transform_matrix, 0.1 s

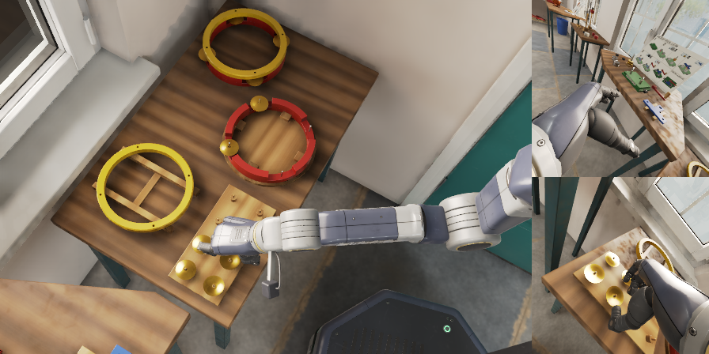R 506 -101 35, 2 0 -100, 100 6 2, 31, tips 16 15 107, 16 79 108, 6 44 74, -10 40 66, -21 39 60. L 385 234 313, 78 -38 -50, -46 -89 -5, 96, tips 15 12 123, 21 -106 124, 4 -106 125, -13 -107 122, -28 -104 102. Base. Camera 425 204 1122, 5 -42 -91, -96 -26 7
right matrix: -0.057 0.998 0.022 0.506 0.998 0.057 0.001 -0.101 0.000 0.022 -1.000 0.035; gripper: 0.031; thumb: 0.016 0.015 0.107; index: 0.016 0.079 0.108; middle: 0.006 0.044 0.074; ring: -0.010 0.040 0.066; little: -0.021 0.039 0.060
left matrix: 0.428 -0.463 0.776 0.385 -0.271 -0.885 -0.378 0.234 0.862 -0.049 -0.505 0.313; gripper: 0.096; thumb: 0.015 0.012 0.123; index: 0.021 -0.106 0.124; middle: 0.004 -0.106 0.125; ring: -0.013 -0.107 0.122; little: -0.028 -0.104 0.102
base: 0.000 0.000 0.000

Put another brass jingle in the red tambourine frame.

right matrix: -0.058 0.998 0.022 0.505 0.998 0.058 0.001 -0.102 0.000 0.022 -1.000 0.029; thumb: 0.016 0.015 0.108
left matrix: 0.427 -0.463 0.777 0.385 -0.272 -0.885 -0.378 0.234 0.862 -0.050 -0.504 0.313
